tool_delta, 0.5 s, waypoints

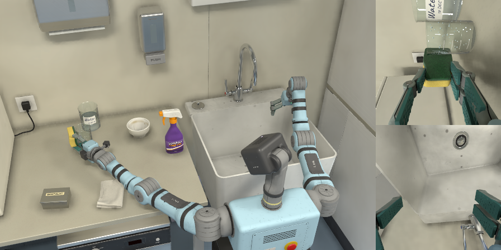R 434 1115 1580, -2 90 43, -100 0 -4, 120. L -512 1155 1427, -69 12 71, 9 99 -9, 45. Camera 2077, -1 60 80, 100 2 0

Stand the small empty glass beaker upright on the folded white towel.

R500500500 L506499500499505501499
